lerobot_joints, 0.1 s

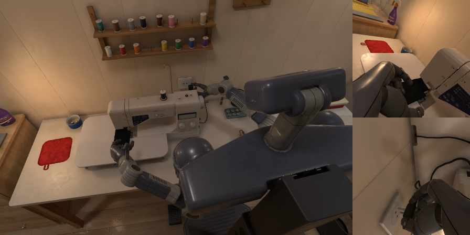R joints 8 48 -42 67 41 -51 167, 698 32 933, 74 67 1, 3 -1 -100, 10, tips 16 28 124, 16 73 125, 6 33 91, -10 66 118, -22 42 51. L joints -33 -7 100 119 53 -68 31, 379 463 952, 81 -34 -47, -39 -92 1, 32, tips 16 -14 125, 15 -79 126, 7 -44 74, -10 -41 66, -22 -39 59. Torso joints 547. Base. Camera -185 306 1749, 63 -11 -77, -22 -97 -4
{"right_j1.pos": 8.1, "right_j2.pos": 48.2, "right_j3.pos": -42.4, "right_j4.pos": 66.8, "right_j5.pos": 40.7, "right_j6.pos": -50.9, "right_j7.pos": 166.7, "right_grip.pos": 11, "right_thumb_x.pos": 16.3, "right_thumb_y.pos": 27.7, "right_thumb_z.pos": 124.3, "right_index_x.pos": 16.1, "right_index_y.pos": 73.0, "right_index_z.pos": 124.7, "right_middle_x.pos": 5.5, "right_middle_y.pos": 33.2, "right_middle_z.pos": 90.9, "right_ring_x.pos": -10.1, "right_ring_y.pos": 65.7, "right_ring_z.pos": 118.4, "right_little_x.pos": -22.0, "right_little_y.pos": 41.5, "right_little_z.pos": 50.9, "left_j1.pos": -33.1, "left_j2.pos": -6.8, "left_j3.pos": 100.0, "left_j4.pos": 119.4, "left_j5.pos": 53.0, "left_j6.pos": -68.3, "left_j7.pos": 31.2, "left_grip.pos": 34, "left_thumb_x.pos": 15.5, "left_thumb_y.pos": -14.4, "left_thumb_z.pos": 124.7, "left_index_x.pos": 15.3, "left_index_y.pos": -79.5, "left_index_z.pos": 125.8, "left_middle_x.pos": 6.5, "left_middle_y.pos": -43.8, "left_middle_z.pos": 74.1, "left_ring_x.pos": -9.9, "left_ring_y.pos": -40.5, "left_ring_z.pos": 66.0, "left_little_x.pos": -21.5, "left_little_y.pos": -38.9, "left_little_z.pos": 59.2, "t1.pos": 546.6, "forward.pos": 0.0, "left.pos": 0.0, "turn_left.pos": 0.0}

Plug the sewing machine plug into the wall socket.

{"right_j1.pos": 6.1, "right_j2.pos": 48.0, "right_j3.pos": -40.1, "right_j4.pos": 65.9, "right_j5.pos": 39.0, "right_j6.pos": -50.9, "right_j7.pos": 167.0, "right_grip.pos": 0, "right_thumb_x.pos": 17.5, "right_thumb_y.pos": 43.3, "right_thumb_z.pos": 119.8, "right_index_x.pos": 17.3, "right_index_y.pos": 56.5, "right_index_z.pos": 120.7, "right_middle_x.pos": 5.5, "right_middle_y.pos": 33.1, "right_middle_z.pos": 90.8, "right_ring_x.pos": -9.8, "right_ring_y.pos": 70.7, "right_ring_z.pos": 120.1, "right_little_x.pos": -21.9, "right_little_y.pos": 41.5, "right_little_z.pos": 50.9, "left_j1.pos": -33.2, "left_j2.pos": -6.8, "left_j3.pos": 100.0, "left_j4.pos": 119.4, "left_j5.pos": 53.0, "left_j6.pos": -68.2, "left_j7.pos": 31.3, "left_grip.pos": 34, "left_thumb_x.pos": 15.6, "left_thumb_y.pos": -14.5, "left_thumb_z.pos": 124.8, "left_index_x.pos": 15.4, "left_index_y.pos": -79.8, "left_index_z.pos": 125.8, "left_middle_x.pos": 6.5, "left_middle_y.pos": -43.8, "left_middle_z.pos": 74.2, "left_ring_x.pos": -9.9, "left_ring_y.pos": -40.6, "left_ring_z.pos": 66.2, "left_little_x.pos": -21.1, "left_little_y.pos": -39.1, "left_little_z.pos": 59.0, "t1.pos": 546.5, "forward.pos": 0.0, "left.pos": 0.0, "turn_left.pos": 0.0}
